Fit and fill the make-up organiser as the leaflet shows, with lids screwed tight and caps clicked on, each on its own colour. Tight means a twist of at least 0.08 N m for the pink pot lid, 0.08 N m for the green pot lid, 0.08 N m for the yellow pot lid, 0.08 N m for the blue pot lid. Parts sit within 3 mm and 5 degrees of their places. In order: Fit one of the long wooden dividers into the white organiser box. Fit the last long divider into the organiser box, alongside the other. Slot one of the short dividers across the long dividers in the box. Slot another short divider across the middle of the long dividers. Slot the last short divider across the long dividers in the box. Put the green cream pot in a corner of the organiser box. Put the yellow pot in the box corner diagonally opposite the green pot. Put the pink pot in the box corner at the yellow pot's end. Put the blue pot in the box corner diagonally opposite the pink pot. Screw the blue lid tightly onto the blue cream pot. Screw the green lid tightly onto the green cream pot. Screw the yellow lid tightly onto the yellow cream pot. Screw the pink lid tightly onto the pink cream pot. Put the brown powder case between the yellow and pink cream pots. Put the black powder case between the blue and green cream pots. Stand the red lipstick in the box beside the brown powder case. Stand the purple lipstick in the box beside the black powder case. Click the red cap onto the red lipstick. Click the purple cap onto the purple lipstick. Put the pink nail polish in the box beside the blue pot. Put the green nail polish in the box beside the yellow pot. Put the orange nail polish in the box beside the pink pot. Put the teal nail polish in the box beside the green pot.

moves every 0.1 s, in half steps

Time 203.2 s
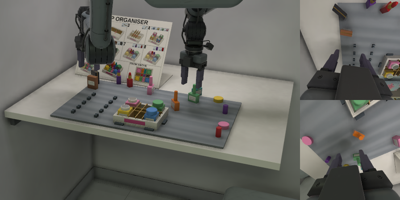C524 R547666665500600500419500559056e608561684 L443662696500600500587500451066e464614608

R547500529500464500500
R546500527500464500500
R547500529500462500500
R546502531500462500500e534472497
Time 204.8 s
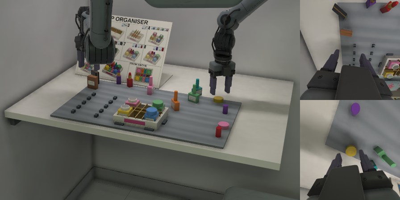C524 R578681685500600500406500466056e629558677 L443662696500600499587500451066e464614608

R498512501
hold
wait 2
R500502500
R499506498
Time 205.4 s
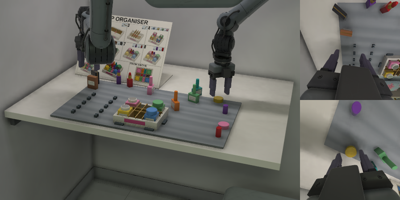C524 R578683685500600500407500464056e628559677 L443662696500600499587500451066e464613608

R498508499
R498510499
R496512501
R498512501
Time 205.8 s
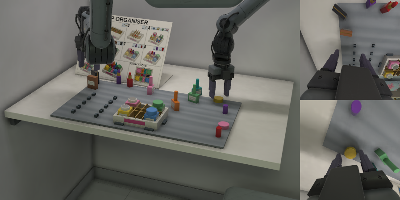C524 R577685685500600500407500464056e627561677 L443662696500600500587500451066e464613608

R498510499
R498510499
R500512500
R500512500
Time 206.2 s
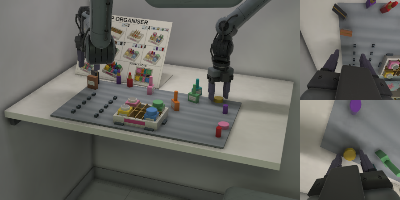C524 R577688684500600500407500464056e626562677 L443662696500600499587500451066e464613608

R502510499
R500508500
R500506500
hold
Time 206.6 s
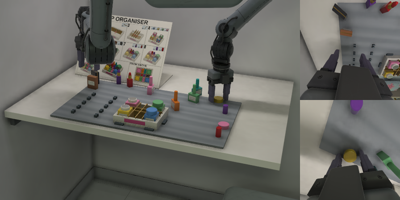C524 R577690684500600500407500464056e625563677 L443662696500600500587500451066e464613608

hold
hold
R500500500500500500492
hold
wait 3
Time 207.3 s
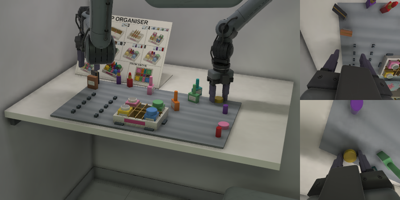C524 R577690684500600500407500464048e625563677 L443662696500600500587500451066e464613608

R500500500500500500492
hold
R500500500500500500492
hold
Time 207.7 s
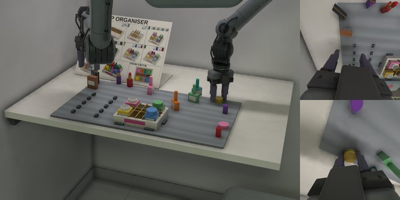C524 R577690684500600500407500464041e625563677 L443662696500600500587500451066e464613608

R500500500500500500492
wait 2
R500488500 L498500501
R500474500500498500500 L494500500
R500454500500494500500 L487498499
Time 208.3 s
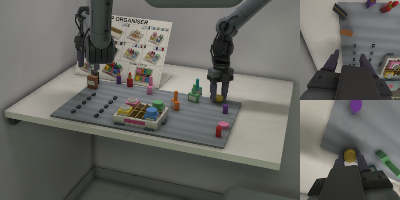C524 R577687684500600501407500464040e627562677 L443662696500600499587500451066e464613608

R500436500500492500500 L481498499
R491426496498486501500 L477496498
R481426491498480501500e506452513 L472496497
R464442481500472500500 L470496498
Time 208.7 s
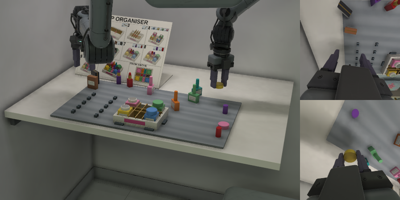C524 R575672683500600500411500454040e630552678 L438662695500600500587500451066e463613608

R452460474500466500500 L470496498
R447474471500464500500 L470496496
R447482471500464500500 L470496496
R447492471500464500500 L472496497
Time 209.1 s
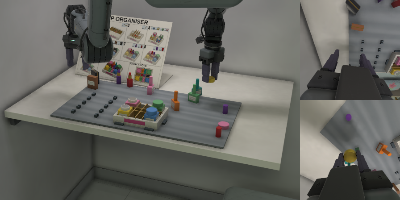C524 R564665677499600501426500432040e623550683 L431661694500600500587500451066e461613609

R447498471500464500500 L472496497
R447500471500464500500 L472496497
R446500469498464501500 L477498498
R447502471498464501500 L481498499
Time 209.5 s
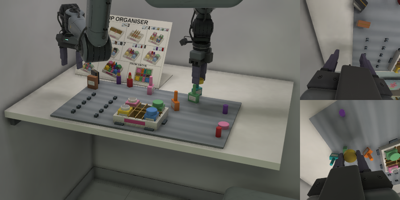C524 R552665671499600500448500415040e611552686 L425660694500600499587500451066e460612610

R447502473500464500500 L483498498
R447502471500464500500e430504510 L487498499
R447502471500464500500 L493498498
R447502471500462500500 L498500499
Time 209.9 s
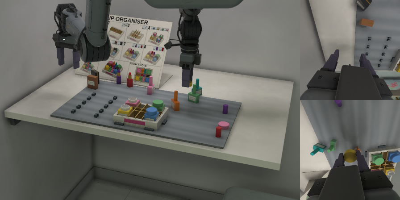C524 R540665665499600500474500404040e596553689 L423660694500600500587500451066e459613611

R447500471500462500500
R447502471500464500500
R447502473500464500500
R447502473500464500500
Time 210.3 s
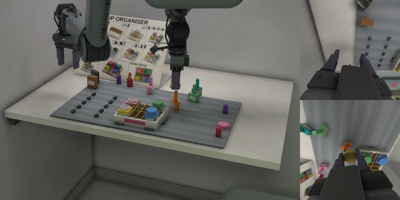C524 R529666658500600500502500400040e582554688 L423660693500600499587500451066e459613611

R447502471500464500500
R447502471500464500500
R447500471500464500500
R449500472501464502500
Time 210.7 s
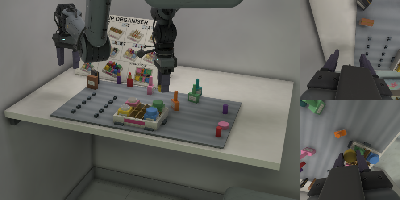C524 R518666653500600500526500403040e568555685 L423660693500600499587500451066e459613611

R447502473501464502500
R447502471500464500500e452514475
R445500471500464500500e464532472
R447502471500464500500e471542470
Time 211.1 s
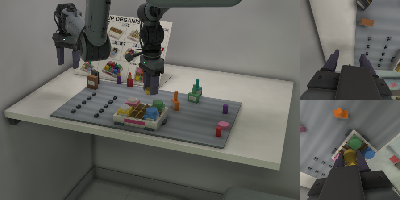C524 R507666646500600499552500414040e558558680 L423660693500600499587500451066e459612611

R449502472500464500500e469540469 L500500500
R447500471500464500500e463528469
R447502473501464502500e462524467
R447504473501462502500
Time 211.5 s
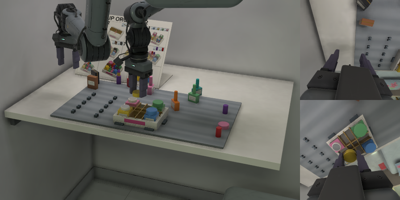C524 R495667640500600499573499432040e550566673 L423660694500600499587500451066e459612611

R452508474500464500500e459516463
R461516479500470500500e472528464
R473524484500476500500e485532469
R483522492501482502500
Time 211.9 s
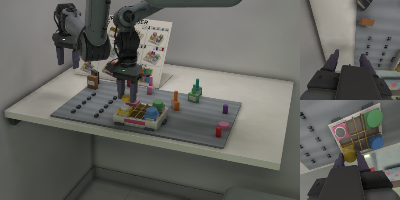C524 R485670635500600499589499454040e544570665 L423660693500600499587500451066e459612611

R490516494501490502500e496518486
R496508499500496500500
R500504500500498500500
hold
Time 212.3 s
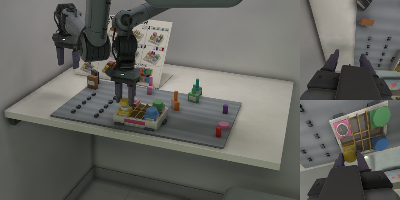C524 R483672634500600499591500459040e543572664 L423660693500600499587500451066e459612611

R500500500
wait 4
R500502500
R500504500
R500504500
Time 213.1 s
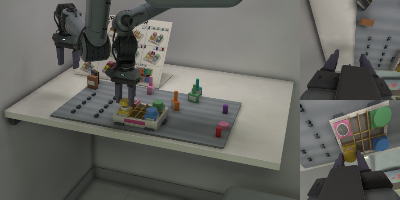C524 R483673634500600499591500459040e543573664 L423660694500600500587500451066e459612611

R500506500
R500508500
R502508499
R501508502
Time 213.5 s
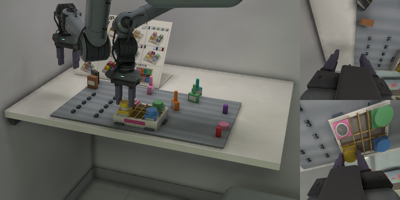C524 R483674634500600499591500459040e543573663 L423660693500600499587500451066e459612611

R501508502e504514493
R500508500
R502508499e506518492
R500506500
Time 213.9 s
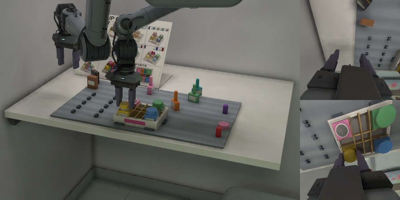C524 R483676634500600499591500459040e545576662 L423660693500600499587500451066e459612611

R500506500
R500506500
R500506500
R500500500
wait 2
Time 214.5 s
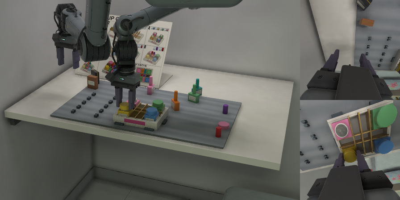C524 R483677634500600499591500459040e545577662 L423660693500600499587500451066e459612611

hold
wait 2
R500500500500506500500
R500502500499514498500
R500502500499526498500
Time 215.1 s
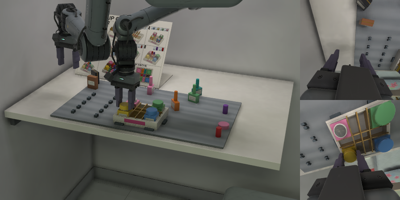C524 R483677634500600499589500454040e545577661 L423660694500600500587500451066e459612611

R500504500500536500500
R500504500500546500500
R502502501500552500500
R502502501500556500500
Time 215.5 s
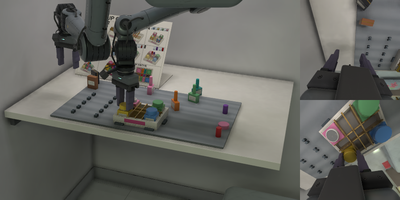C524 R483677634500600499570500428040e547580660 L423660693500600499587500451066e459612611

R502504499500558500500
R500502500500560500500
R500502500499560498500
R502504499498558499500
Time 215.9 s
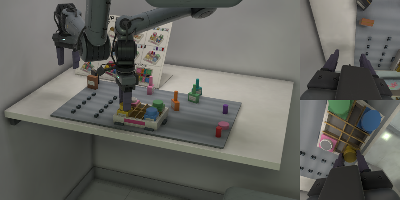C524 R483677634500600500532500405040e549584658 L423660693500600499587500451066e459612611

R502504499500558500500
R502502499500558500500
R500502500500558500500
R500502500500558500500
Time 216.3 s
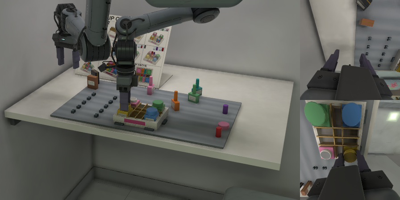C524 R484677634500600500483500401040e551588656 L423660694500600500587500451066e459612611

R500502500500558500500
R500502500498558501500
R500502500498558501500
R500504500500556500500
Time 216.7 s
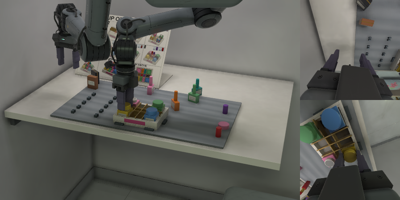C524 R484677634500600500443500418040e553591653 L423660694500600500587500451066e459612611

R499502498500556500500
R500502500500558500500
R500502500500558500500
R500502500500558500500
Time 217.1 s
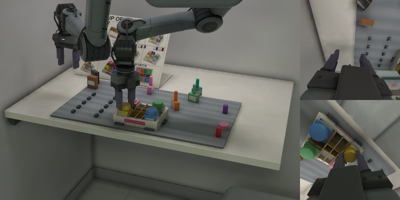C524 R484677634500600500413500450040e554594650 L423660693500600499587500451066e459612611

R500502500500558500500
R500502500500558500500
R500502500500558500500e506508492
R500502500501558502500
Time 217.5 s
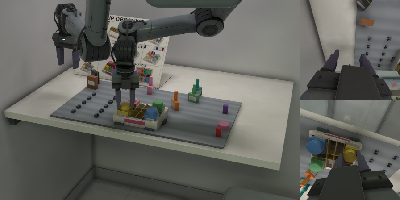C524 R483677634500600500400500492040e555597647 L423660693500600500587500451066e459612611

R500502500500558500500e505506497
R500502500500558500500
R500502500500556500500e504502499
R500502500500558500500e502500501
